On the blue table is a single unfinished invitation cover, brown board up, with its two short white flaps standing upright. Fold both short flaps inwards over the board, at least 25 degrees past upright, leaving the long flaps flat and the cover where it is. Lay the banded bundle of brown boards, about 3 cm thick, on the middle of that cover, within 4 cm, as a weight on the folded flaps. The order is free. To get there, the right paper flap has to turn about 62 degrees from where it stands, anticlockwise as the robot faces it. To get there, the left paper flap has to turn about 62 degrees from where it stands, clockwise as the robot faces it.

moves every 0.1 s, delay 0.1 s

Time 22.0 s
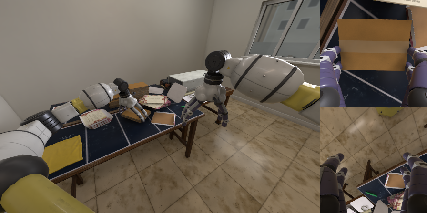C531 R565603385500600500400500503202t529383735i529616735m471616735r471384735e637550296 L438653466511597522590500457202t529627728i529376730m471374729r471628728e352592361

L533497485501496499500e514508506
L541499482501495499500t500474508i500539510e517506508
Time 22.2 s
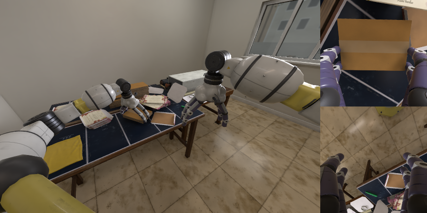C531 R565603385500600500400500503202t529383735i529616735m471616735r471384735e637550296 L445653463510597523592500460202t529627728i529376730m471374729r471628728e355595362

L544499480501495500500
L548498480501495500500
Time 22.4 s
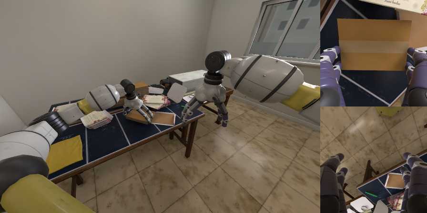C531 R565603385500600500400500503202t529383735i529616735m471616735r471384735e637550296 L454653459509597523594500465202t529627728i529376730m471374729r471628728e359595364

L549497483501496499500
L548497491500496499500
